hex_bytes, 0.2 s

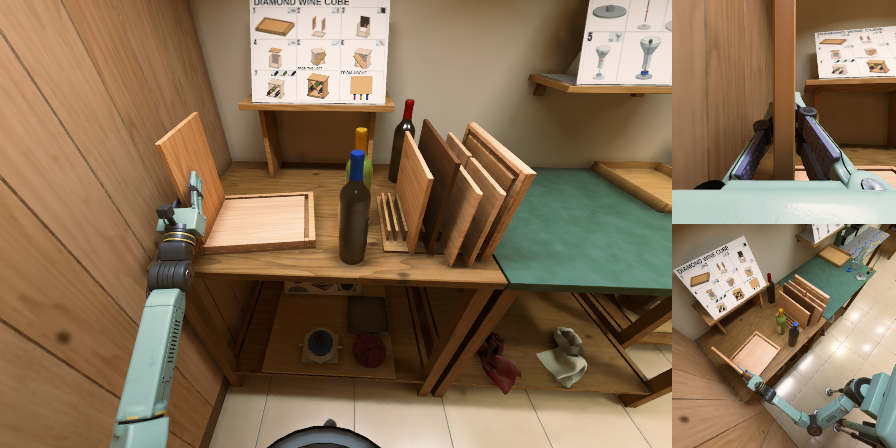R -369 322 573, -8 -43 90, 100 0 9, 12. Base. Camera 509, 0 63 78, 100 0 0

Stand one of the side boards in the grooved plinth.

8058007FA800800800FFF800800800
